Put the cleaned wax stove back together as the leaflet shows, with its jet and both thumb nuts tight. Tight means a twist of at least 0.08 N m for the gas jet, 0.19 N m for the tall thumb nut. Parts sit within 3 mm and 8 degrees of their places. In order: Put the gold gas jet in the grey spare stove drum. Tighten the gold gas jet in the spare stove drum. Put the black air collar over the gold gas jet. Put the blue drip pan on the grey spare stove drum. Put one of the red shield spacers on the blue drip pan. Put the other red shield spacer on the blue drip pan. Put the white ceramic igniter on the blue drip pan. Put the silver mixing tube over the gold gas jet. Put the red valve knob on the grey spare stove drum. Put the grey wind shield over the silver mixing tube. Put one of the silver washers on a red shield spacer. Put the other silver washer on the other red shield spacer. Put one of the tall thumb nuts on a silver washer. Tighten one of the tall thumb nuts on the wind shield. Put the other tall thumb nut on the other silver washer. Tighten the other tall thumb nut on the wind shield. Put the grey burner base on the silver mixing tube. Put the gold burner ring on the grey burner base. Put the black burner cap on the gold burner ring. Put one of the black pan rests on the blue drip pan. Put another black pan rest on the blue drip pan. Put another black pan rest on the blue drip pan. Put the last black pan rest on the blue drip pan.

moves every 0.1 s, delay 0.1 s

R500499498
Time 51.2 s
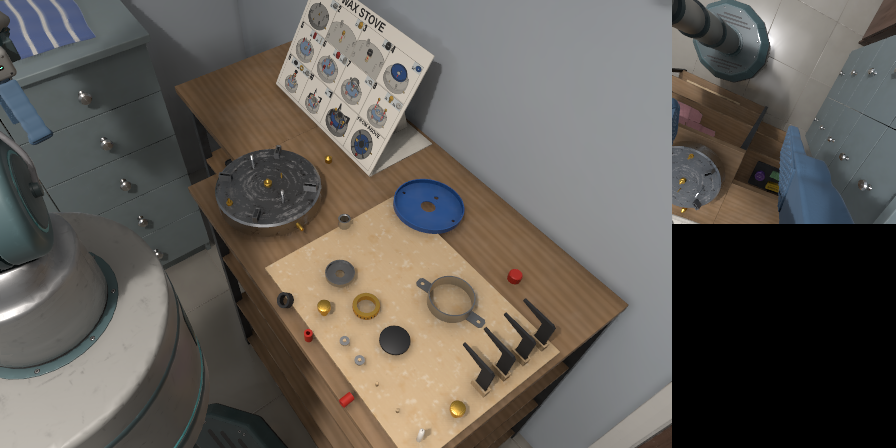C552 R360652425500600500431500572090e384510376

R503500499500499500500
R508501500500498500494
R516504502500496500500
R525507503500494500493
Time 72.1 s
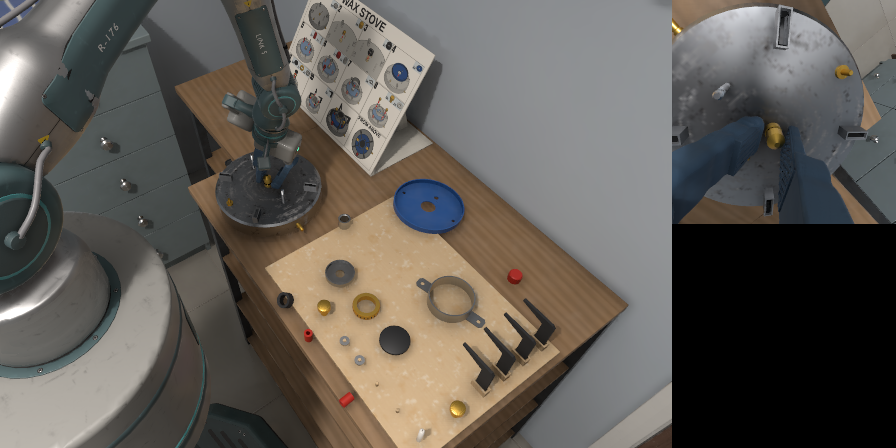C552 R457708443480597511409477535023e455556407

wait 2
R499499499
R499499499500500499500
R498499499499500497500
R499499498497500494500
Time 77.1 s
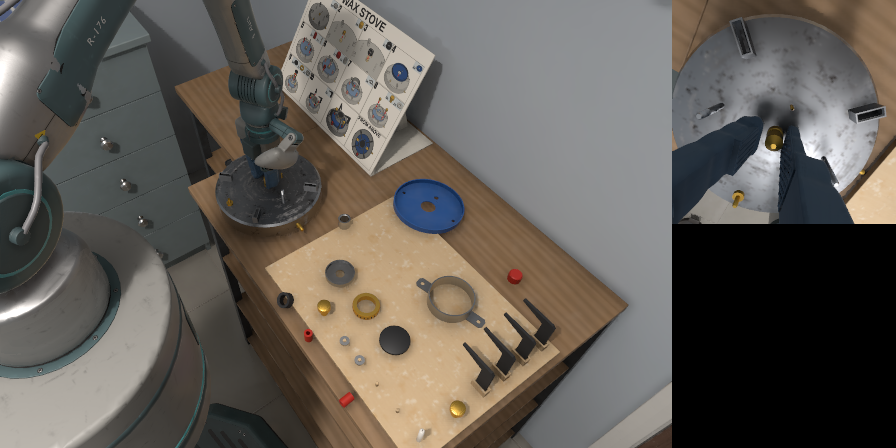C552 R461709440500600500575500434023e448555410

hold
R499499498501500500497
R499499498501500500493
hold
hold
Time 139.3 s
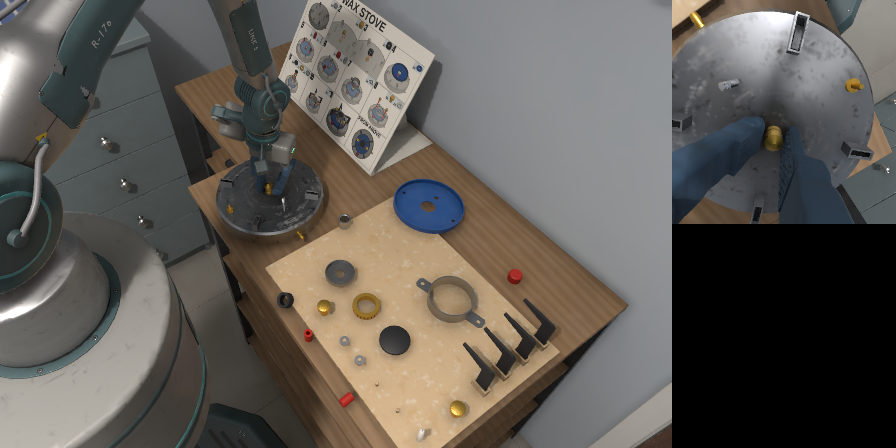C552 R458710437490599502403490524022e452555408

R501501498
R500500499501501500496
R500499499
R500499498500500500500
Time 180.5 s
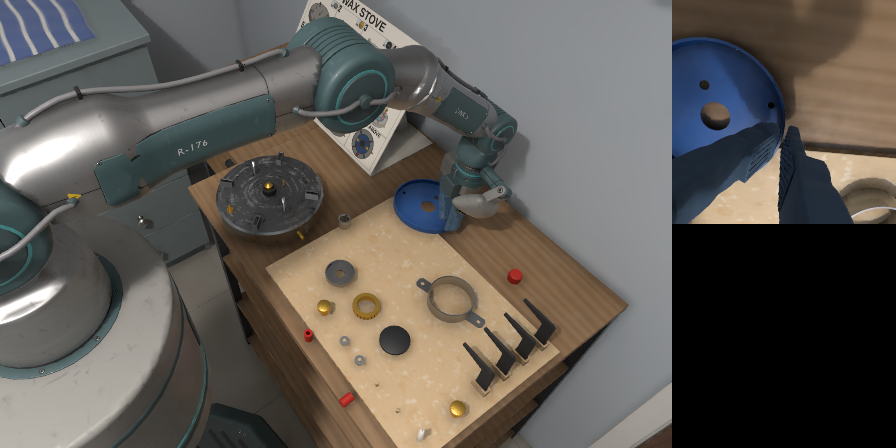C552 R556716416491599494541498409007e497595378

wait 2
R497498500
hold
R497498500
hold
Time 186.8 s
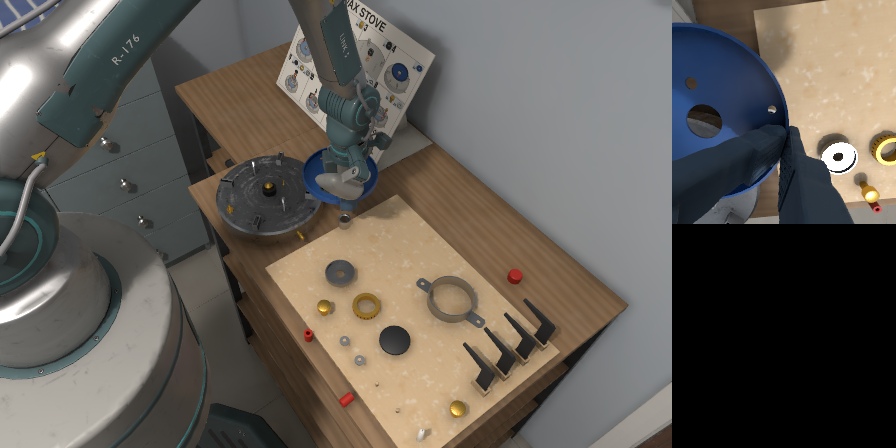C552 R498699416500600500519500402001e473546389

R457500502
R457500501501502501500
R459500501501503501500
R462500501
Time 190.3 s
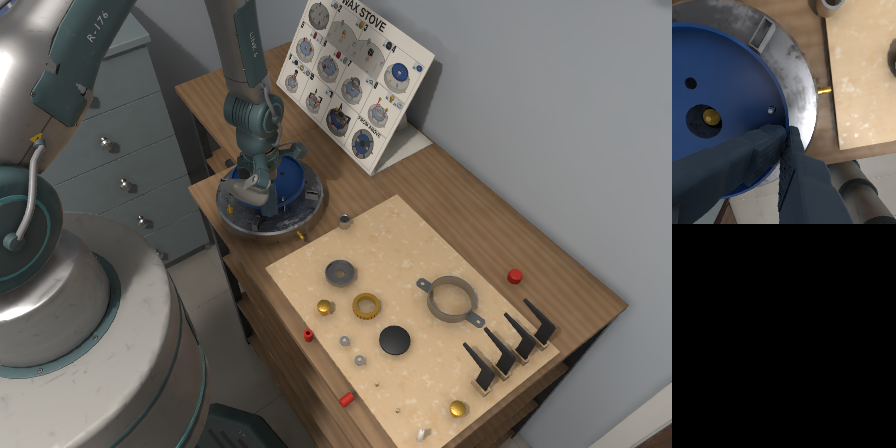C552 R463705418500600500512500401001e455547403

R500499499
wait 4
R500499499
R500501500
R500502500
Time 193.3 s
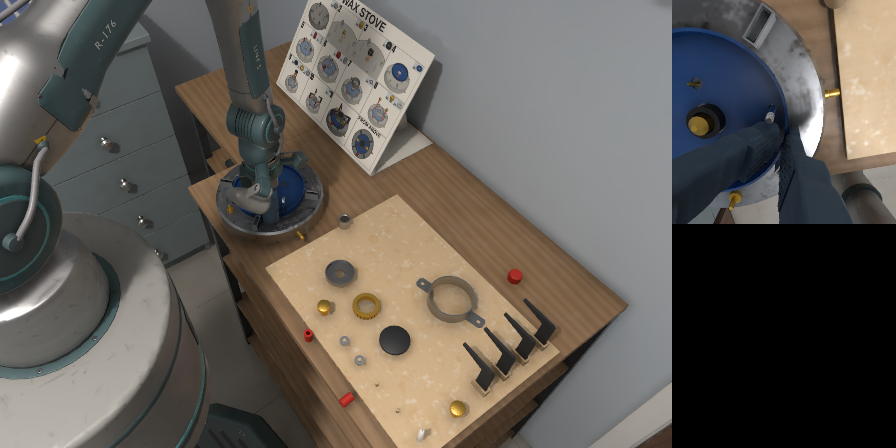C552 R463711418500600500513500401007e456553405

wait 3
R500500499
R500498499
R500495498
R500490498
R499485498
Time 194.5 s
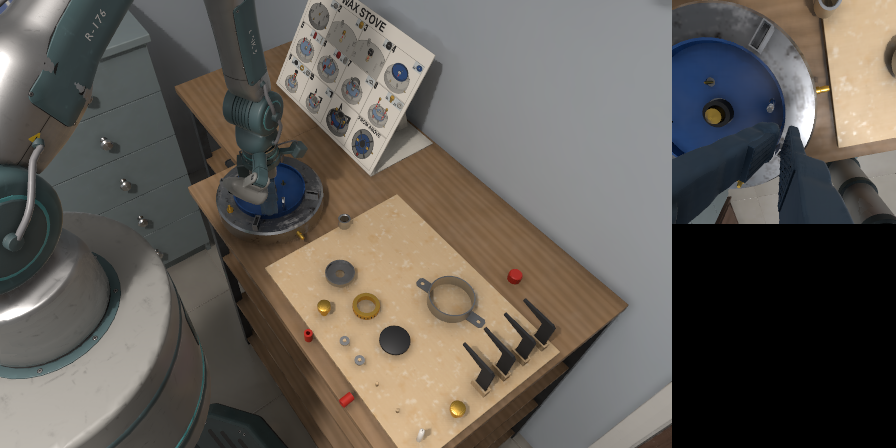C552 R463702417500600500509500400013e455544401

R502490491500512500500
R503494490500514500500
R504497488500516500500
R504498487500518500500
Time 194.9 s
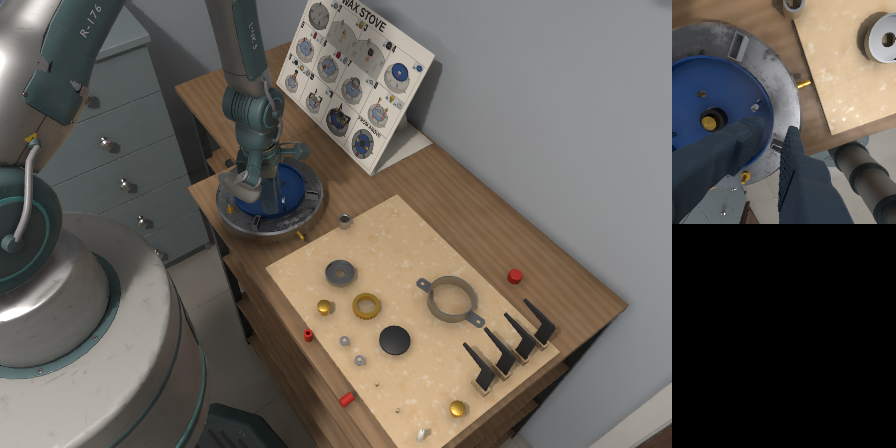C552 R465700413500600500489500401021e456542399

R503498487500519500500
R503498486500518500500
R504498486500518500500
R504498487500518500500
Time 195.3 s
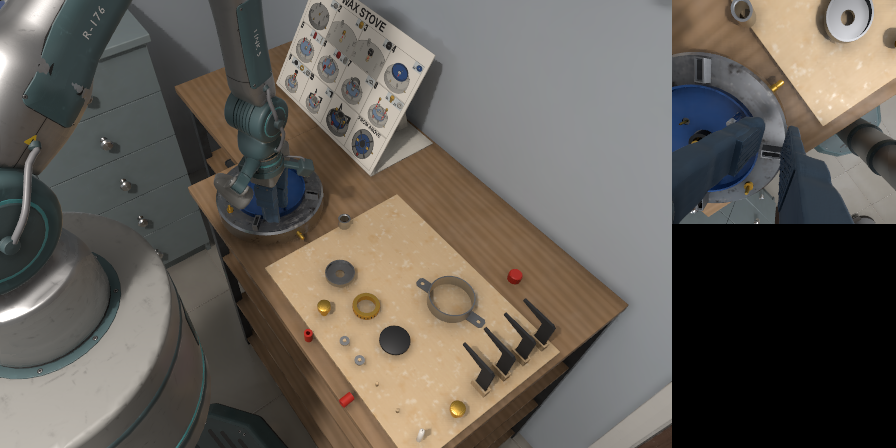C552 R466700408500600500462500408021e459541396

R504498487500518500500
R504498487500518500500
R504498488500518500500
R503498487500518500500
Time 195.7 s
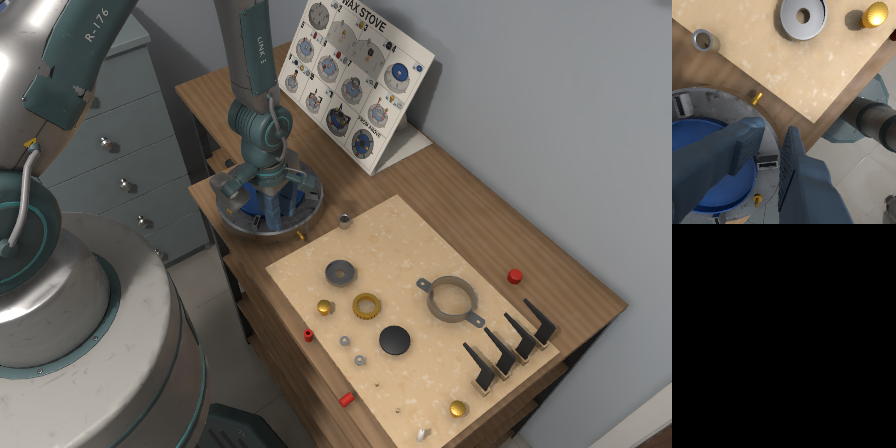C552 R468699403500600500438500422021e462540394

R503499487500518500500
R503499487500518500500
R503499486501518500500
R503499486501518500500
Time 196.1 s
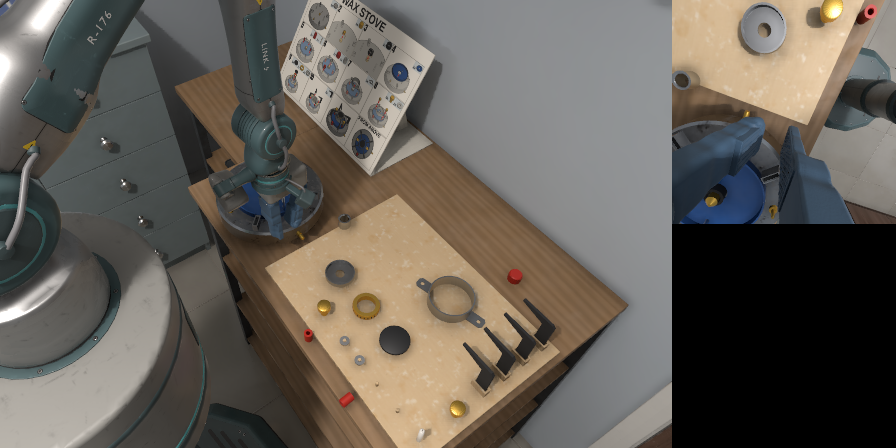C552 R470699398501600500419500442021e465539391

R503500485501519501500
R504501484501519501500
R503502484500518500500
R503502483500518500500
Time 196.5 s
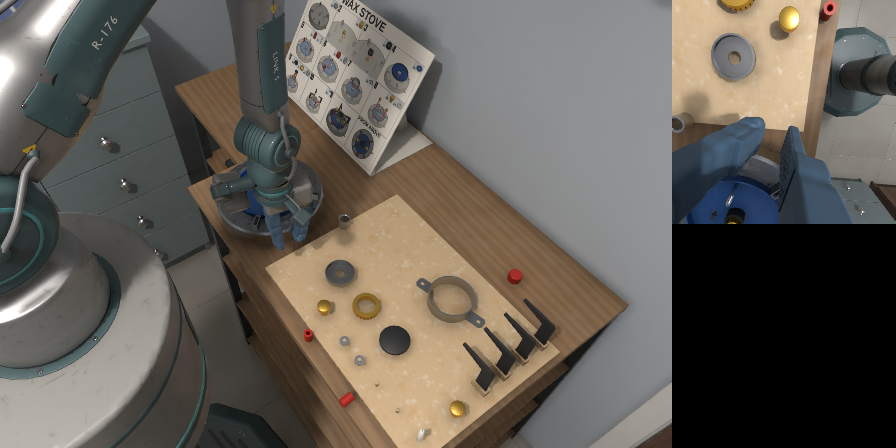C552 R472699391500600500406500466021e469540388

R504502483500518500500
R505503483500518500500
R504504483500518500500
R504504482500518500500
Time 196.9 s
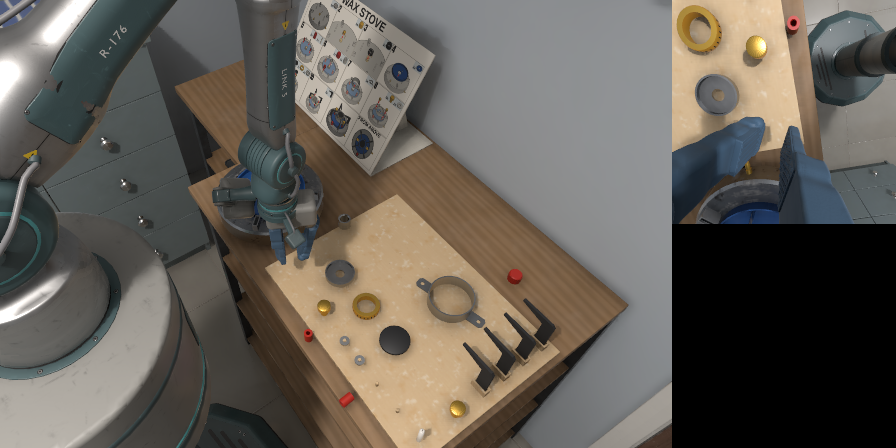C552 R474701384500600501400500493021e474542384

R504504482500518500500
R503504482500518500500
R503504483500518500500
R503504483500519500500
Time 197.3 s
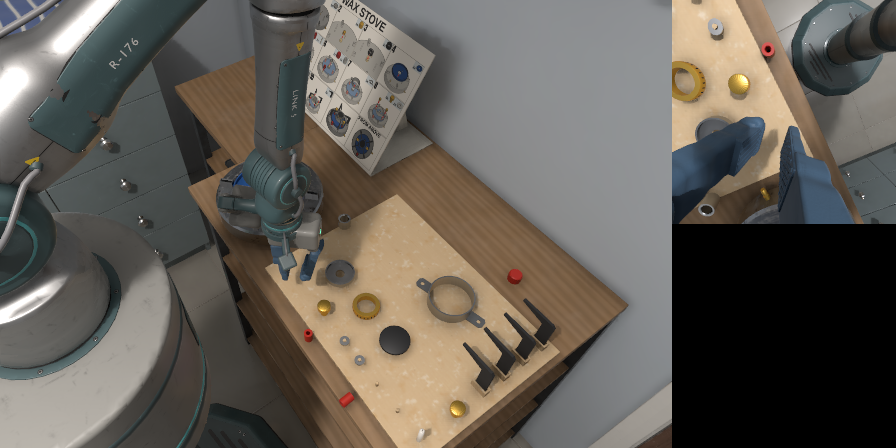C552 R476703377500600501402499520021e480544380

R503505482500519500500
R503505482500518500500
R504505483500518499500
R504504483499518499500
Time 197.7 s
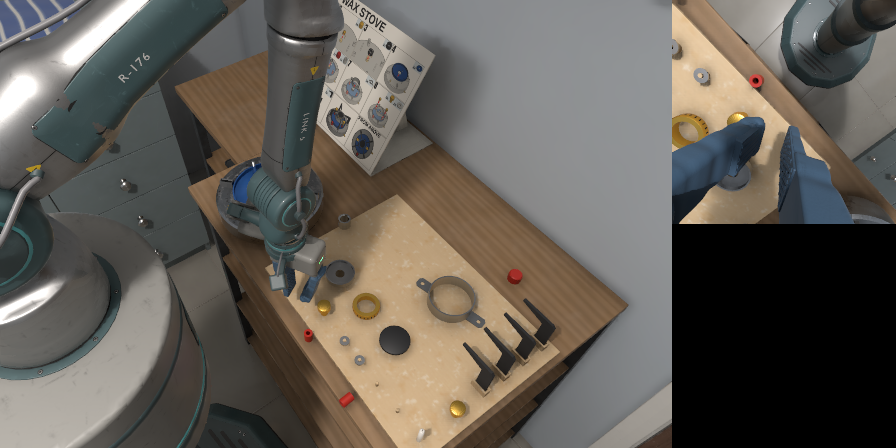C552 R478706370500600501412499547021e486547375

R504504482499518500500
R504504482500518500500
R504504483500518500500
R503505485500517500500
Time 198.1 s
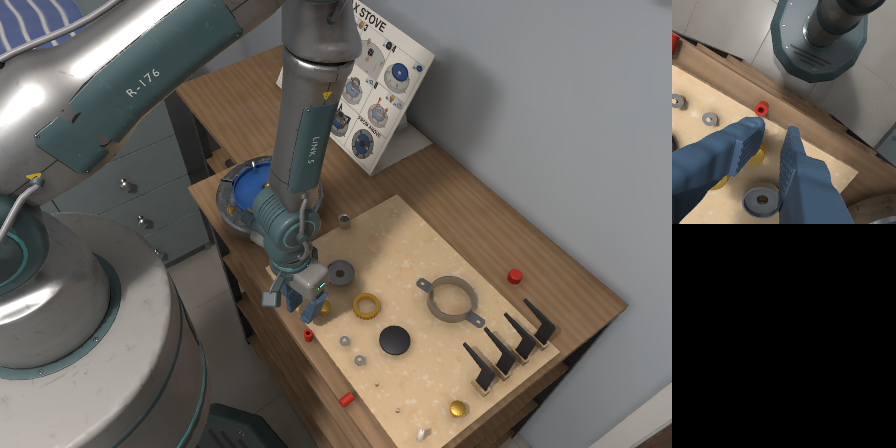C552 R480708362500600501428499569021e492550368

R502507488500515500500
R501509491500512499500
R501510494500510499500
R500510496499507500500
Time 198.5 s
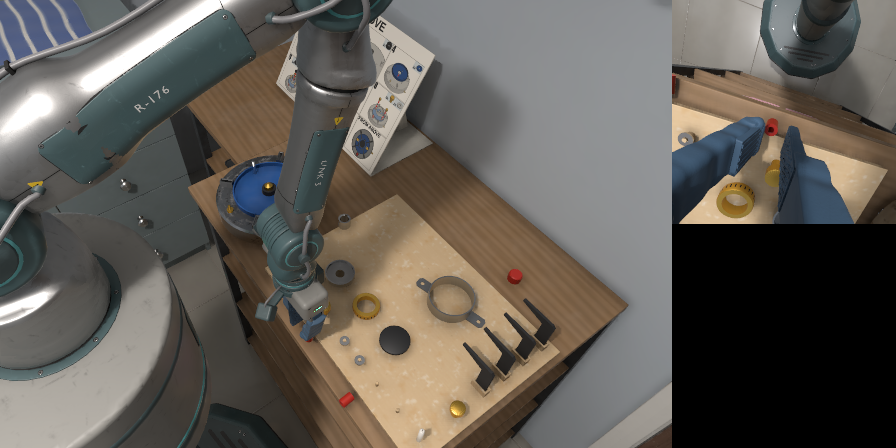C552 R481712358500600501443499582021e496554365

R499509497499505500500
R498506499500503500500
R498504500
hold
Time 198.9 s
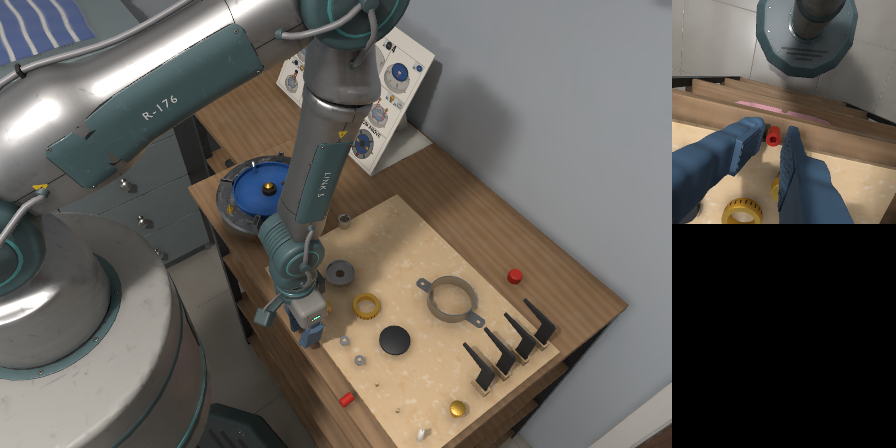C552 R481716357500600500447499585021e497558365

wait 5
R498499500
hold
hold
R499499500
hold
R499500500
R499501500
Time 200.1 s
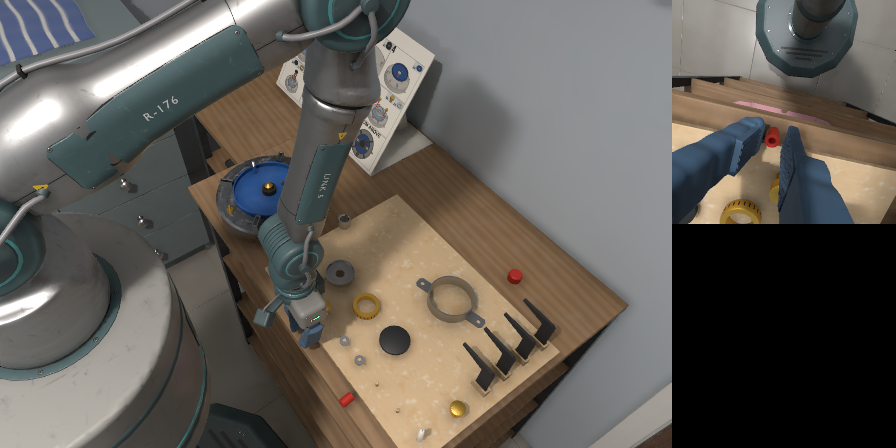C552 R481716357500600500447499585021e497558365

R499502499500501499500
R499503499
R498504498
R499505498
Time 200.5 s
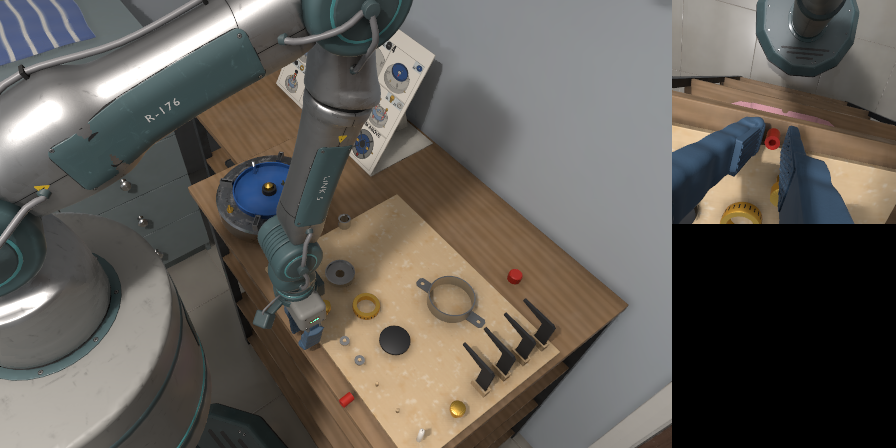C552 R481717357500600500447500585021e498560365

R499506499
R499506500
R498506500
R499505500
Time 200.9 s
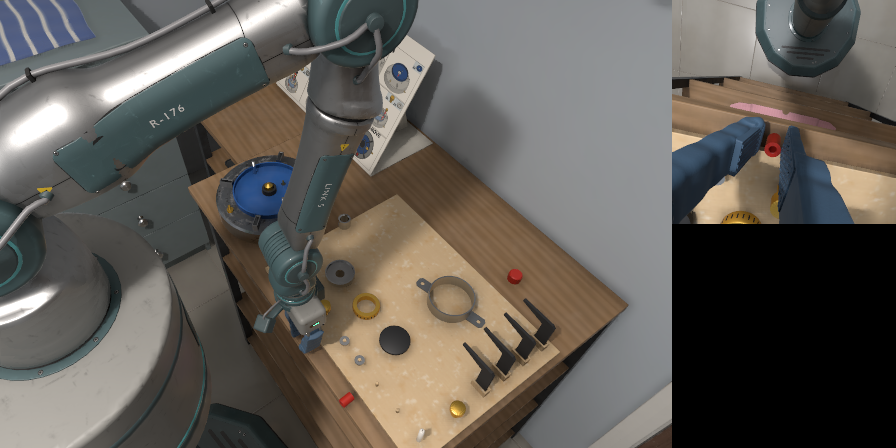C552 R481720357500600500447500585021e499564366

R499503500
R499501500
hold
hold
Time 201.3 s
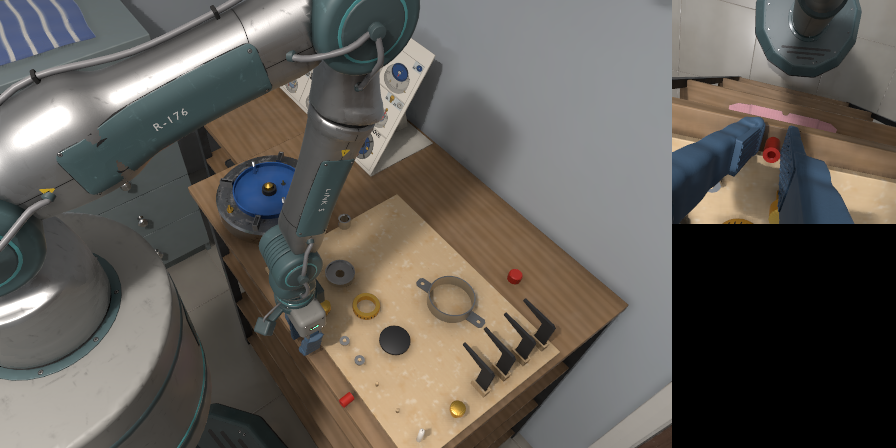C552 R481722357500600500447500585021e499565366

R499500500
R500500500499500500496
hold
R499499500
hold
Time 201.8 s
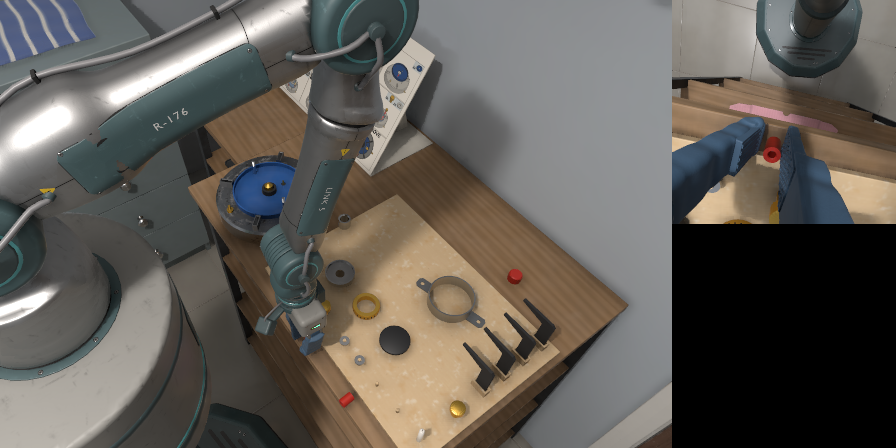C552 R481722357500600500447501585017e499565366

R499499500501500500497
R499499500
R499499499500500500496
hold
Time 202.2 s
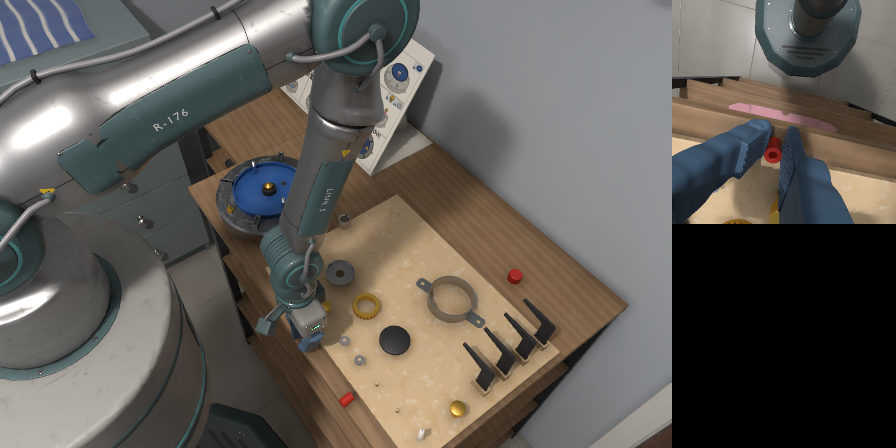C552 R481722357500600500447500585015e499565366

hold
hold
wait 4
R499498500
R499497500
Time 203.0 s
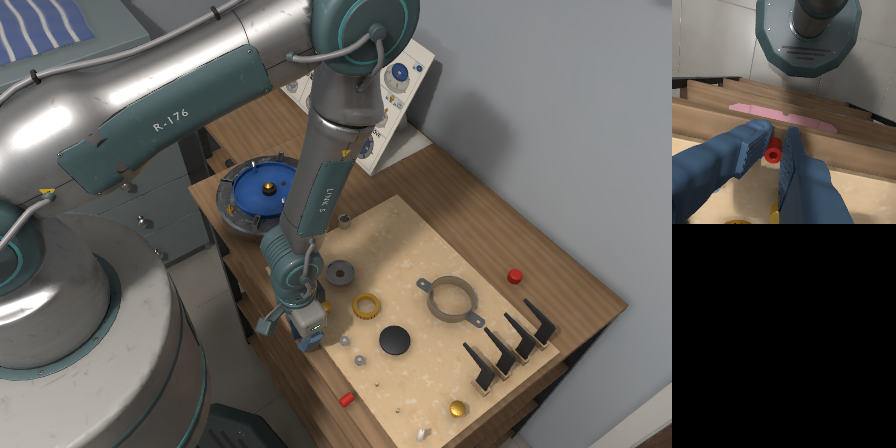C552 R481722357500600500447500585014e499565366

R498494500
R498491500
R499488502
R498485505
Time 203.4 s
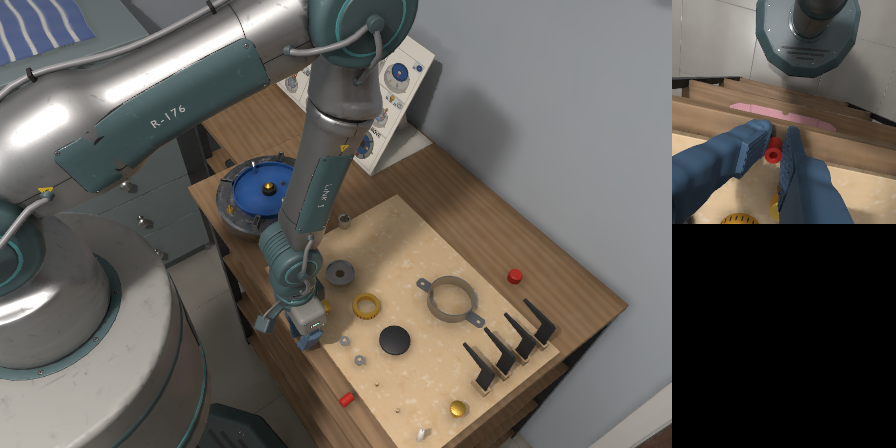C552 R481719357500600500447500585014e498562366

R496481508500499500500
R495477512500498500500
R495475518500498500500
R494475524500498500500
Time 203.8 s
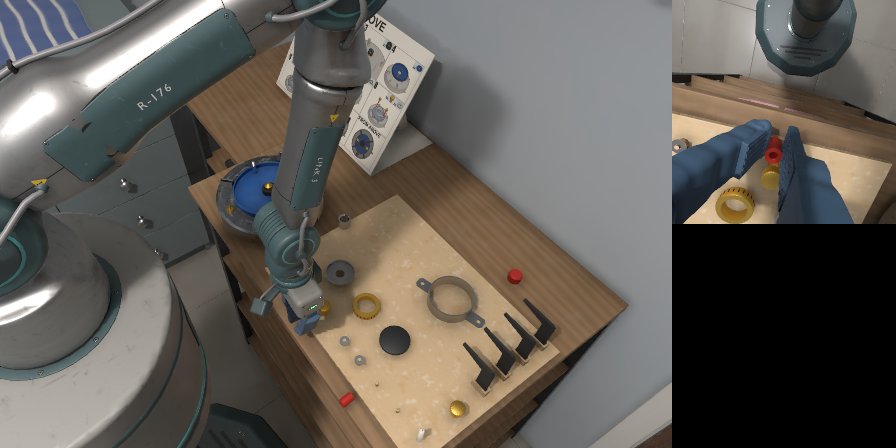C552 R479710362500600500446500584014e492552370

R493479530500497500500
R492483535
R491486540501498501500
R491488544501497501500
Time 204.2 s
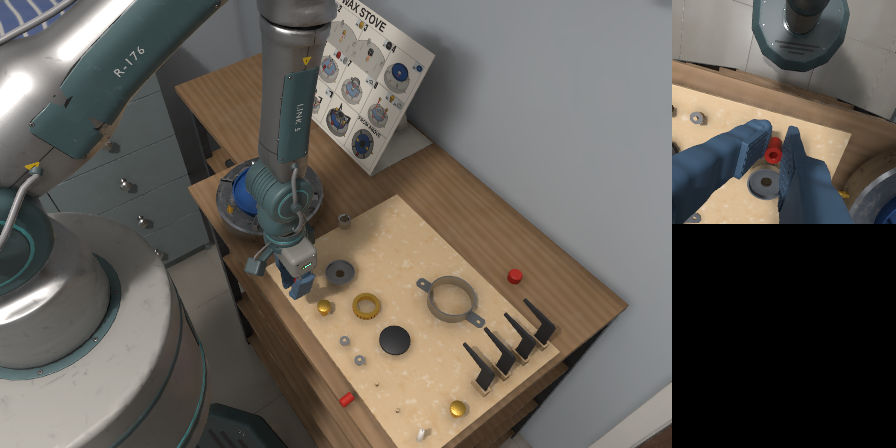C552 R476702377500600500443500582014e479543380

R491491546501497500500
R490493546501498500500
R489492545500498500500
R489492544500497500500
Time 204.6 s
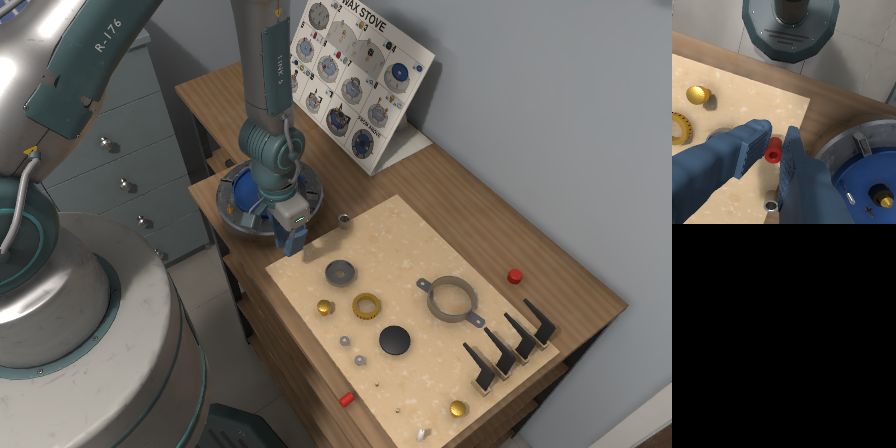C552 R472699398500600500440500580014e466540390

R490494540
R490496536501498500500
R492497531
R494499525
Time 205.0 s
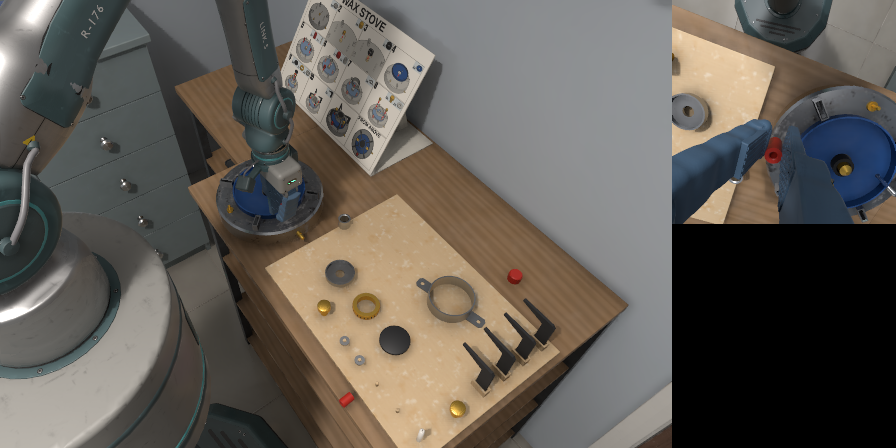C552 R468697414500600500437500578014e457540397

R496501519
R497502515
R497502511
R497502508
